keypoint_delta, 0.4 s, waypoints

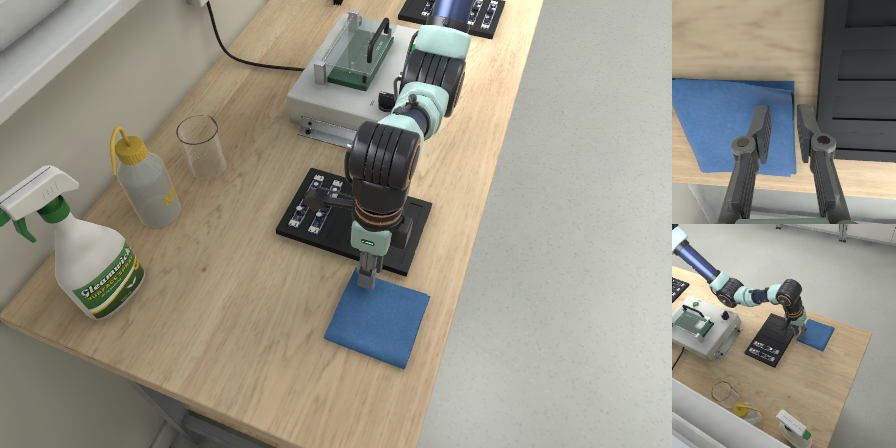R 47 674 398, -3 99 -11, 37 11 92, 23. Base. Camera 703, -1 81 59, 100 1 0

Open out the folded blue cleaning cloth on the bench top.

R500501501499500500499500500 B500500500
